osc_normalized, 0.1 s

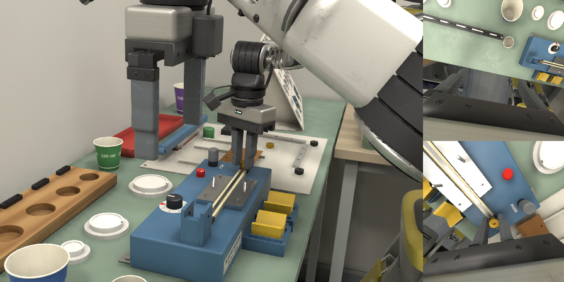R 338 -77 905, 0 0 -100, 91 -42 0, 21. L 303 394 1112, 0 0 -100, 0 -100 0, 110. Base. Camera 122 837 1261, 28 -90 -32, -95 -31 4

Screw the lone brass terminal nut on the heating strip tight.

[0.005, -0.002, 0.000, 0.001, 0.000, -0.203, 0.68, 0.000, 0.000, 0.000, 0.000, 0.000, 0.000, -1.00, 0.000, 0.000, 0.000]
